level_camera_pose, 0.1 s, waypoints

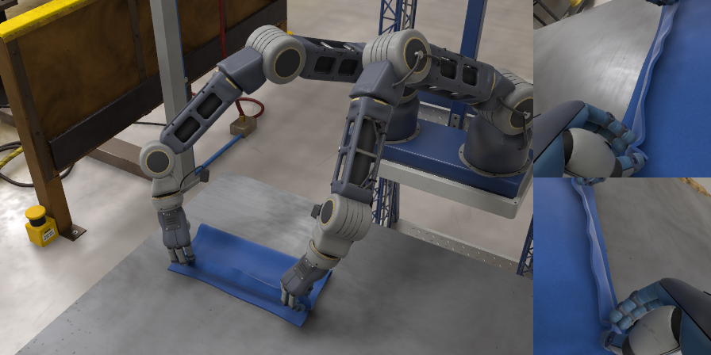R -188 941 1009, 12 97 23, 15 21 -97, 12, tips 12 28 104, 17 52 105, 4 55 105, -11 51 102. L 44 941 883, 12 97 23, 87 -21 44, 12, tips 13 -29 104, 18 -52 105, 4 -55 105, -11 -52 103. Camera 1779, -1 60 80, 100 2 0
R453735502512597523515521403012t500500500i500500500m500500500r500500500 L511735471512597523587479544012t500500500i500500500m500500500r500500500

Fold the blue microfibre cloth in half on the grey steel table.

R453735502512597523515521403036t501488501i500511500m500508500r500512500 L511735471512597523588479543035t500513501i500489500m500492500r500490499
